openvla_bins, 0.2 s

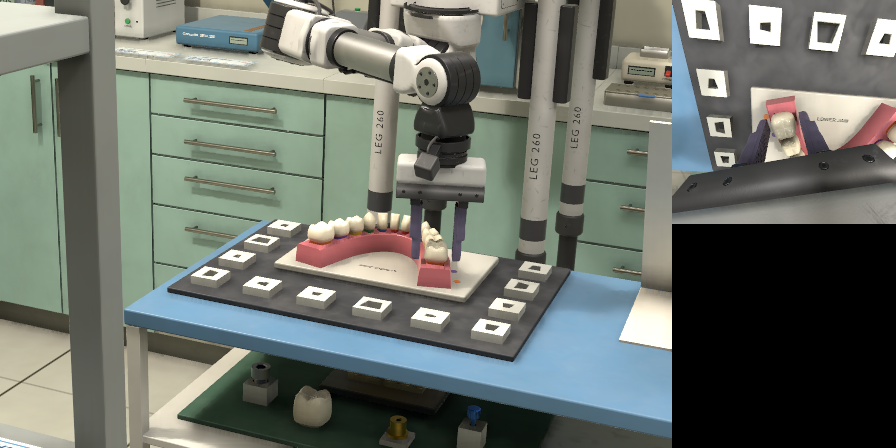R 130 33 1457, -3 95 31, -100 -6 7, 41. Camera 554, 3 -95 -32

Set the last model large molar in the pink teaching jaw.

128 109 125 128 128 128 96
